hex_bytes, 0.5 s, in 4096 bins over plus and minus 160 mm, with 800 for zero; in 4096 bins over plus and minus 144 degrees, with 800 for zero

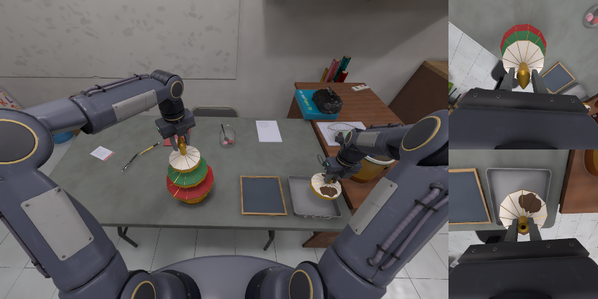R 425 628 393, 0 100 0, 100 0 3, 21. L -151 469 439, 0 100 -1, 82 0 58, 36. Base. Camera 803, 0 75 66, 100 0 0

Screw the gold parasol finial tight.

800800800800800800FFF8038037F98018034AEACF800800800
